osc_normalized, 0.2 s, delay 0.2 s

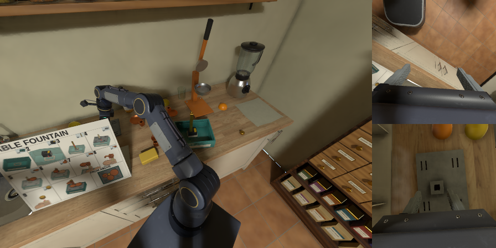R 706 -183 68, 20 37 -91, 88 -48 0, 59. L 392 398 213, 0 0 -100, 0 100 0, 110. Base. Head -54 48. Camera 20 -63 639, 39 -54 -74, -81 -59 0

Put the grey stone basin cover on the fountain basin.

[0.014, 0.010, -0.006, 0.000, 0.000, 0.000, -0.07, 0.000, 0.000, 0.000, 0.000, 0.000, 0.000, -1.00, 0.000, 0.000, 0.000, 0.000, 0.000]
